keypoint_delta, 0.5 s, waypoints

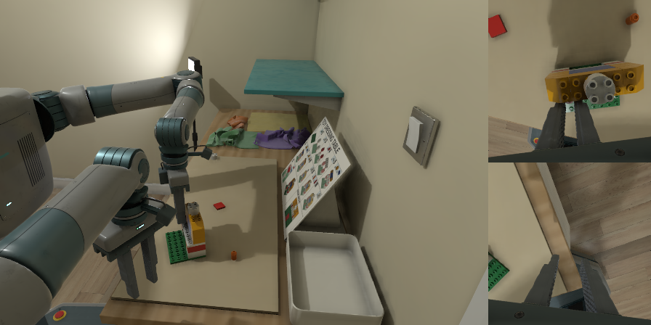R -197 486 440, 0 100 0, -55 0 -83, 36. L -174 521 711, 0 100 0, 33 0 -94, 14. Base. Camera 1384, 1 44 90, 100 -2 0

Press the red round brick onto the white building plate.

R500500500 L499504505494499513503499486 B500500500
